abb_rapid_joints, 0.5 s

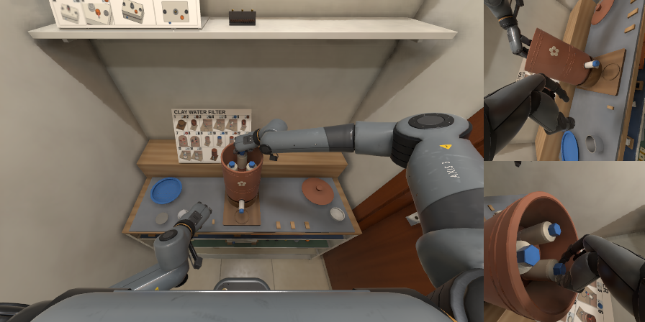R joints 79 47 -97 93 86 -15 -41, 641 -1 336, 50 7 -86, -9 100 3, 9, tips 17 29 123, 25 65 125, 6 45 64, -13 42 57. L joints -16 55 -52 131 -34 -52 41, 364 165 253, 34 30 -89, -81 58 -12, 20, tips 17 -21 124, 26 -72 125, 6 -44 74, -13 -40 66. Torso joints 925. Base. Head 0 50. Camera 125 1 875, 64 0 -77, 0 -100 0
T_ROB_R: MoveAbsJ [78.7,46.7,-96.9,93.3,85.9,-15.1,-41.1], vmax, fine, tool0;
T_ROB_R: g_MoveTo 9.2;
T_ROB_R: Set_thumb [16.6,29.1,123.3];
T_ROB_R: Set_index [25.2,65.1,124.6];
T_ROB_R: Set_middle [5.6,44.6,64.0];
T_ROB_R: Set_ring [-13.5,42.1,56.9];
T_ROB_L: MoveAbsJ [-16.5,54.8,-52.3,130.5,-34.0,-52.0,40.6], vmax, fine, tool0;
T_ROB_L: g_MoveTo 20.1;
T_ROB_L: Set_thumb [16.9,-21.1,123.7];
T_ROB_L: Set_index [25.8,-71.7,125.5];
T_ROB_L: Set_middle [5.6,-43.8,74.4];
T_ROB_L: Set_ring [-13.1,-40.3,66.3];
Set_torso [924.8];
Set_base [0.0,0.0,0.0];
Set_head [0.0,50.0];

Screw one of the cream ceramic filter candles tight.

T_ROB_R: MoveAbsJ [63.6,45.0,-83.5,95.8,38.8,-29.3,3.5], vmax, fine, tool0;
T_ROB_R: g_MoveTo 0.0;
T_ROB_R: Set_thumb [19.5,44.0,119.2];
T_ROB_R: Set_index [24.2,51.3,120.3];
T_ROB_R: Set_middle [5.6,44.1,64.6];
T_ROB_R: Set_ring [-13.3,41.7,57.1];
T_ROB_L: MoveAbsJ [-16.4,55.0,-52.2,130.9,-33.6,-52.1,40.5], vmax, fine, tool0;
T_ROB_L: g_MoveTo 20.3;
T_ROB_L: Set_thumb [16.7,-20.5,123.7];
T_ROB_L: Set_index [26.2,-72.4,125.5];
T_ROB_L: Set_middle [5.6,-43.9,74.4];
T_ROB_L: Set_ring [-13.4,-41.0,65.6];
Set_torso [922.4];
Set_head [0.2,50.0];
